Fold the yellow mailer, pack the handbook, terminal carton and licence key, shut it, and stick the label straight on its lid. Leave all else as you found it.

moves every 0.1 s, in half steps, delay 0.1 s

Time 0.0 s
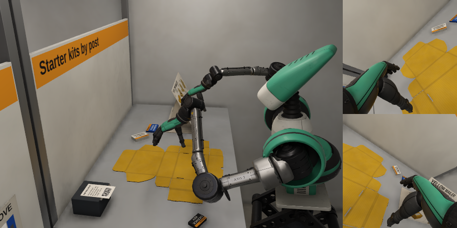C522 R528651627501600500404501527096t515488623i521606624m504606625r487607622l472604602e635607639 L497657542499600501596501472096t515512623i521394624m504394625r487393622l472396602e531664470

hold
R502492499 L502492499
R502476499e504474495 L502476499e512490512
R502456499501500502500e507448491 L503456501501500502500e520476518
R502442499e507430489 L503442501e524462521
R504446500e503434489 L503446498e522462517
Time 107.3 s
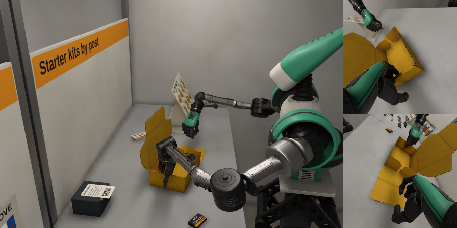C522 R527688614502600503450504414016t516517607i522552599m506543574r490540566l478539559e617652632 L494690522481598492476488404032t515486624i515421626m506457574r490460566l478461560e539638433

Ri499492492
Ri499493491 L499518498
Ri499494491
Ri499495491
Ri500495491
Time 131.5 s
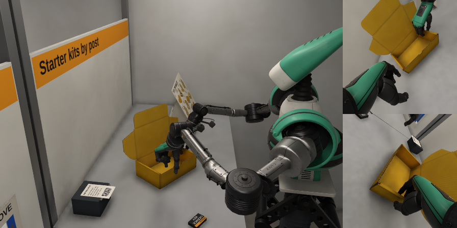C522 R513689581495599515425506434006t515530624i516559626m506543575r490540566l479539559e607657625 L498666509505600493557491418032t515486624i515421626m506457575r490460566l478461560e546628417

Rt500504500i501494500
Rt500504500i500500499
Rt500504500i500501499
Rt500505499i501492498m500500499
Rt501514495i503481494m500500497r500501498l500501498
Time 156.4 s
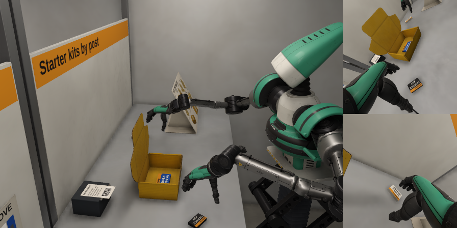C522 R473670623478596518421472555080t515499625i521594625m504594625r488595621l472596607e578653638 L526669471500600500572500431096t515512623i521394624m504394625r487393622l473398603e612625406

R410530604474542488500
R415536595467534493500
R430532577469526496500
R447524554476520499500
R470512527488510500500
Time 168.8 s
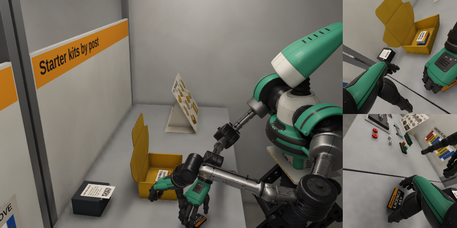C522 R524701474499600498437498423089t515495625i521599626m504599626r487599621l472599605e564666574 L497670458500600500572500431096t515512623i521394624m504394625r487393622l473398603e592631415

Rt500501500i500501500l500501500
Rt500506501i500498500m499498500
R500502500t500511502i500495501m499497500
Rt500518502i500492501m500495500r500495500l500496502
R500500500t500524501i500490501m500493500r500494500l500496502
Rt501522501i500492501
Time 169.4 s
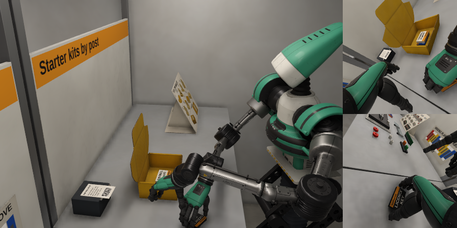C522 R524700474499600499436498423073t515505626i521591627m504594625r487595621l473596607e564666574 L497670459500600500572500431096t515512623i521394624m504394625r487393622l473398603e592631415

Rt501518499i500494500m500495500r500497500l500497501 L500500498
Rt501513499i500494500m500496500r500496500l500497501
Rt501512498i500493499m500496500l500497501
R500506498t501513498i500490499m500496500r500496500l500497501
Rt501514497m500495499r500496500l500497501
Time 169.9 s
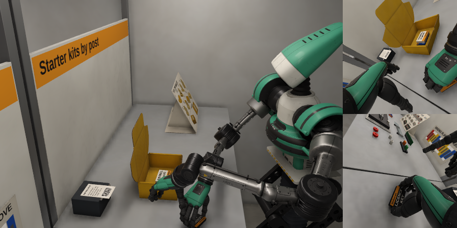C522 R524700474499600499436498423061t515512626i521588626m504589625r487590621l473591608e564666574 L497670458500600500572500431096t515512623i521394624m504394625r487393622l473398603e592631415

Rt501518497i500489499m500494499r500494500l500495501
Rt502520497i500487499m500492500r500493500l500494501
Rt502522497i500486499m500492500r500494500l500494500
Rr500495500l500495500
Rm500492499
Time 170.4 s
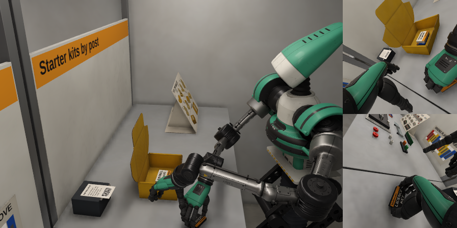C522 R524700474499600499437498423060t515511625i521586626m504587625r487581621l473582609e564666574 L497670458500600500572500431096t515512623i521394624m504394625r487393622l473398603e592631415

Ri499487499
hold
R500500500
R500482500
R500454500
R500418498
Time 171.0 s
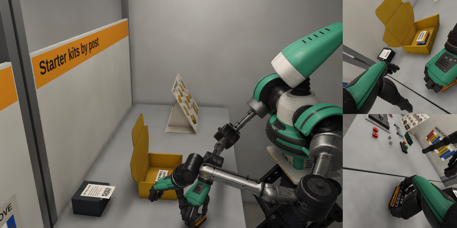C522 R524697474498600499436498423060t515511625i521586626m504586625r487580621l473582609e563665574 L497670458500600500572500431096t515512623i521394624m504394625r487393622l473398603e592631415

R500400500
R498400498e470458490
R498420500e463450497
R500452500e472462502
hold
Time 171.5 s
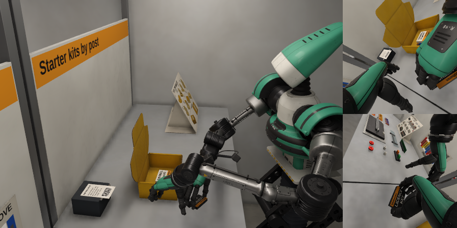C522 R524676474498600498437497423060t515511625i521586626m504586625r487580621l473582609e556656573 L497670458500600500572500431096t515512623i521394624m504394625r487393622l473398603e592631415

hold
hold
R486496526502492500500
R468492557502484498500
R448490590502476500500
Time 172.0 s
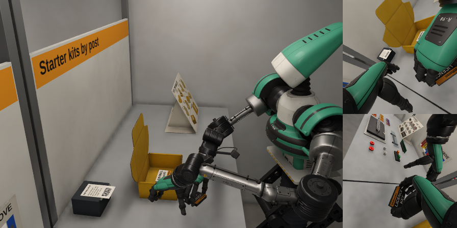C522 R521676479499600500441499420060t515511625i521586626m504586625r487580621l473582609e555655577 L497670458500600500572500431096t515512623i521394624m504394625r487393622l473398603e592631415

R441490610502470500500
R437488620502470500500
R437488622500472500500
R439490622498476500500
R439494622498476502500
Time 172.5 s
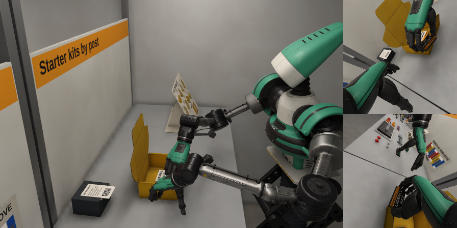C522 R506673508498600500462499408060t515512625i521586626m504586625r487580621l473582609e554654599 L497670458500600500572500431096t515512623i521394624m504394625r487393622l473398603e592631415

R439496620498476500500
R440496614498474500500
R447502597498474498500
R456512575500474498500
R469542551502478498500
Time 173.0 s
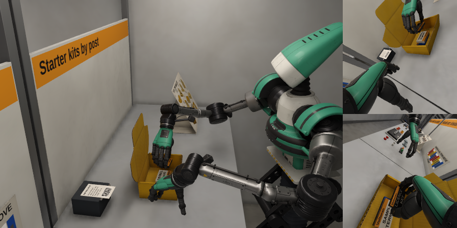C522 R492673534499600497483497401060t515512625i521586626m504586625r487580621l473582609e556650610 L497670458500600500572500431096t515512623i521394624m504394625r487393622l473398603e592631415

R480570531502486498500
R494582515502494498500
R499572506
R502554500
R502540500
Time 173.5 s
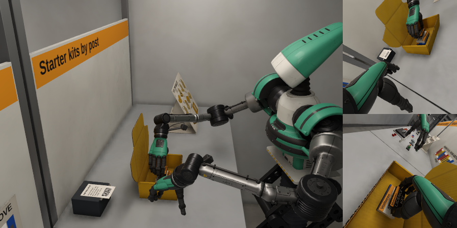C522 R489690538500600498490498401060t515512625i521586626m504586625r487580621l473582609e558655609 L497670458500600500572500431096t515512623i521394624m504394625r487393622l473398603e592631415

R502520500
R500508500
hold
R500506500500500500500
Rt500522497r501500500
Rt500511499i500493500m500496500
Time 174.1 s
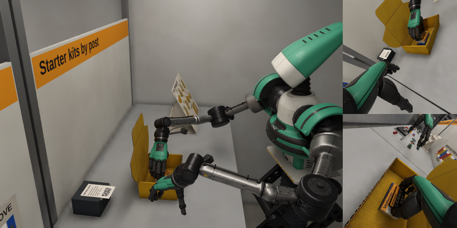C522 R489692538500600498490498401060t516511625i521586626m504586625r487580621l473582609e558655608 L497670458500600500572500431096t515512623i521394624m504394625r487393622l473398603e592631415

Rt499500500i500500501m500500501r499500500
Rt500499500i500501500m500501500r500501500l500501500
Rt500499500i500501500m500502500r500502500l500502500
Rt500498500i500502499m500502499r500503500l500503500
Rt500497500i500502500m500503500r500504500l500503500
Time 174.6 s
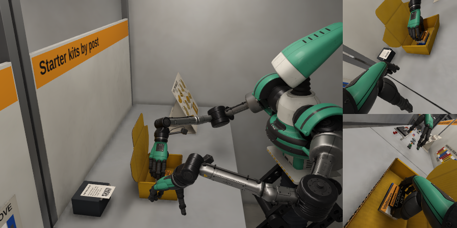C522 R489692538499600498490498401064t516510625i521589626m504589625r487581621l473584609e558655608 L497670458500600500572500431096t515512623i521394624m504394625r487393622l473398603e592631415

Rt500488500i500509500m500507500r500514500l500508499
Rt499483499i500510500m500508500r500514500l500510498
Rt499482499i500506500m500505500r500511500
Rt499488498i500500499l500506498
R500486502t500496499i500498500
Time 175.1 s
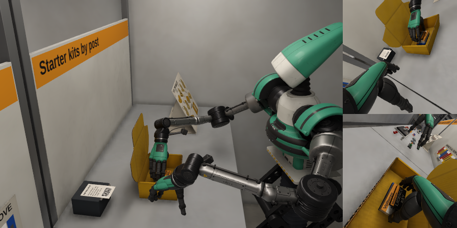C522 R489693538500600498490498401091t515491624i521598626m504597625r487597622l473595607e558655608 L497670458500600500572500431096t515512623i521394624m504394625r487393622l473398603e592631415

R500462500t500504500
R500436500t500506501e487474508
R500418498
R500416500
R500432500
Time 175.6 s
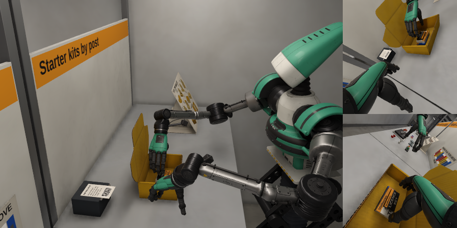C522 R489678538499600498490498401085t515496624i521596626m504597625r487597622l473596607e555650610 L497670458500600500572500431096t515512623i521394624m504394625r487393622l473398603e592631415

R500456500
hold
hold
hold
hold
R504488528490516499500t500503500i500498500m500497500r500497500l500497501 L494480529492496499500t500498501i500502501m500503500r500503500l499503502
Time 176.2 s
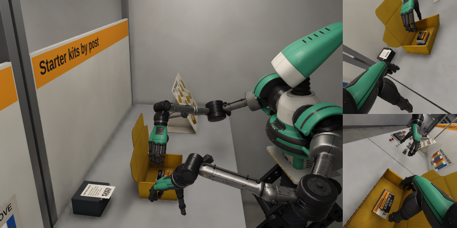C522 R489672538500600498490498401085t515496624i521596626m504597625r487597622l473596607e554648610 L497670458500600500572500431096t515512623i521394624m504394625r487393622l473398603e592631415

R507476560480532499500t500508500i500492500m500492500r500491500l500492503 L487458563481490497500t500492501i500508501m500509500r500508500l499508504
R511466591469546498500t500511500i500489500m500488500r500488500l500488502 L478436600471484494500t500489501i500511501m500512500r500512500l500510505e424464545
R513462605463554495500t500511500i500489500m500488500r500488500l499488501 L475424619465480493500t500487501i500513500m500512500r500512500l500510504
R510456608463560493500t500511500i500489500m500488500r500488500l499491499 L470416626469476498500i500511500m500512500r500512500l501511502
R505448604464560491500t500510500i500489500m500488500r500488500l499491499 L467416622479472505500i500512500m500512500r500512500l500512501
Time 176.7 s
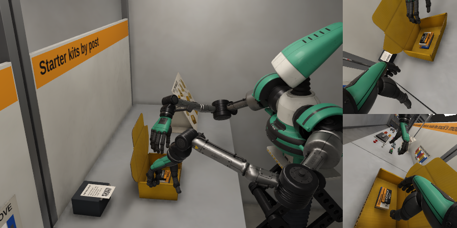C522 R492665555497597476457477412060t515508625i521584626m504584625r487583622l473580610e571653631 L493657478505598481580484442076t515499626i521408625m504408625r487407622l472411609e574623428

R498440595466560487500t500510500i500488500m500488500r500488500l500496500 L464418614492466513500t500497498i500512500m500512500r500512500l500509500
R489434591469560482500t500510500i500495500m500495500r500495500l500495500e558470562 L462418611503460524500t500492499i500512500m500512500r500512500l500509499e447456578
R480426582473560478500t500508500i500494500m500495500r500496500 L459420609517456534500t500490500i500512500m500512500r500512500l500508500e459462569
R471422577476560473500t500504499i500496499m500497499 L457420609524454539500t500488500i500505500m500507500r500507500l500503500
R461430566475560469500t500501500i500497500m500498500 L452426612525460535500t500489500i500505500m500505500r500505500l500503500
